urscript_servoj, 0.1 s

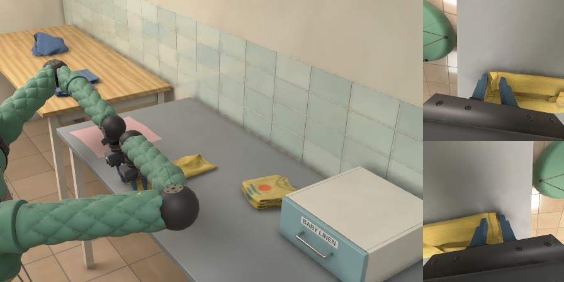R joints 98 19 -96 118 87 -76 -8, 581 146 18, 10 14 -98, -95 -30 -14, 27. L joints 110 64 -110 139 86 -77 1, 549 243 20, 17 -6 -98, 95 29 14, 27. Torso joints 463. Base. Camera 364 -1455 1020, 26 85 -45, 96 -29 1
servoj([1.7093, 0.3306, -1.6742, 2.0634, 1.5255, -1.3320, -0.1371]) # right
rq_move(193) # right
servoj([1.9205, 1.1206, -1.9171, 2.4251, 1.4927, -1.3390, 0.0213]) # left
rq_move(193) # left
set_torso([0.463])
set_base([0.000, 0.000, 0.0000])

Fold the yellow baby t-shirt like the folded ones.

servoj([1.7065, 0.3283, -1.6763, 2.0622, 1.5214, -1.3305, -0.1357]) # right
servoj([1.9163, 1.1214, -1.9188, 2.4259, 1.4871, -1.3368, 0.0227]) # left
set_base([0.000, 0.000, -0.0005])
